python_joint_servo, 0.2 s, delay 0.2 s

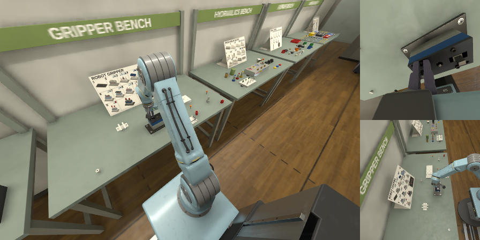R joints 7 35 -1 101 -12 51 -5, 572 -68 97, 0 0 -100, -30 -95 0, 7. Torso joints 457. Base. Camera 2 135 664, 54 -42 -73, -62 -78 0
arm.servo_j([0.115, 0.616, -0.026, 1.767, -0.210, 0.885, -0.079])
arm.gripper.move(0.007)
torso.move(0.457)
base.move(0.000, 0.000, 0.000)

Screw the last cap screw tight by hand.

arm.servo_j([0.013, 0.629, -0.172, 1.752, -0.101, 0.906, 0.346])
arm.gripper.move(0.022)
